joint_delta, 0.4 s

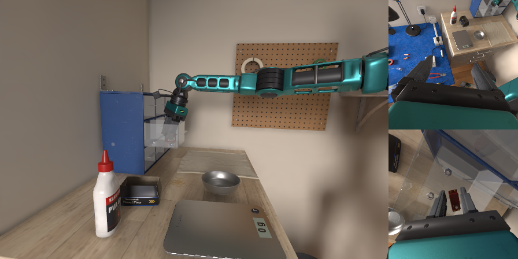R joints 69 73 -52 24 -105 73 -48, 365 -799 143, 24 -21 -95, -10 -98 19, 35. L joints 90 32 -44 120 -86 85 21, 366 7 426, 30 -68 -67, -93 -37 -4, 94. Torso joints 267. Camera 708 -178 282, -60 -78 -17, -80 60 3

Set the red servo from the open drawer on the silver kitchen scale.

R500500500500500500500473
